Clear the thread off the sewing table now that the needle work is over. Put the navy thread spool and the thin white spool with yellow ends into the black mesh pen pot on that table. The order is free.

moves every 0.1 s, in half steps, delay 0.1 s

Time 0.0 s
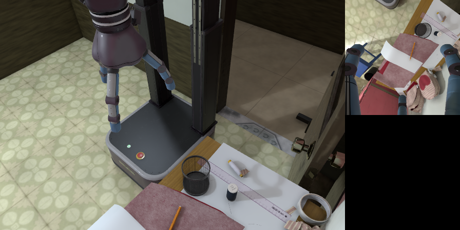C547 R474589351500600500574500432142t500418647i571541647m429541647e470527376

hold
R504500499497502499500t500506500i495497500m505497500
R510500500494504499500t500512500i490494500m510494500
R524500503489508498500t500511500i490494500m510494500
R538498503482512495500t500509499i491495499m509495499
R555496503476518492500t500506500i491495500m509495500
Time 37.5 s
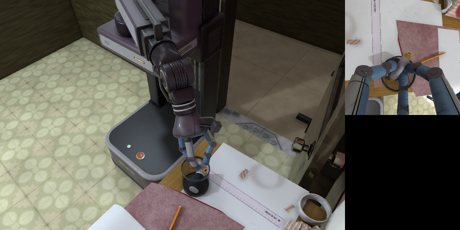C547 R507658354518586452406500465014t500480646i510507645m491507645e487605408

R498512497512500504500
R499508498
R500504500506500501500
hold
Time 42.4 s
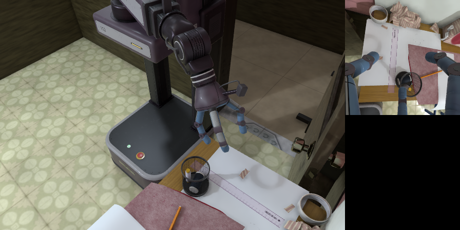C547 R526639361531579447412503453094t500444647i547527647m453527647e495590416

hold
hold
hold
hold
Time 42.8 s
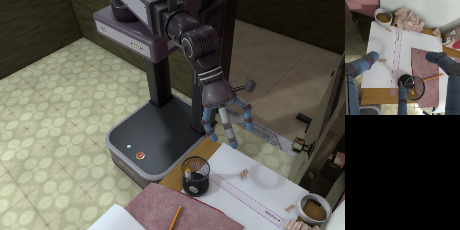C547 R530639363531579447413501451095t500444647i548528647m452527647e498590417

hold
hold
hold
hold
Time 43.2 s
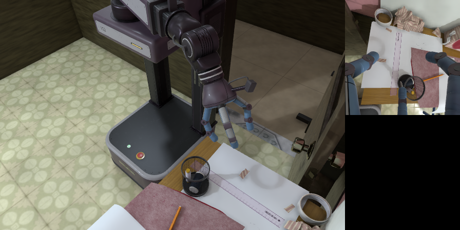C547 R530639363531579447413501450095t500444647i548528647m452527647e498590417

hold
hold
hold
hold
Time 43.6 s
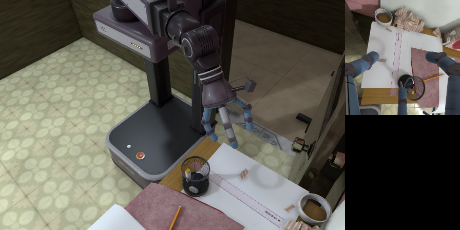C547 R530639363531579447413501450095t500444647i548528647m452527647e498590417

done
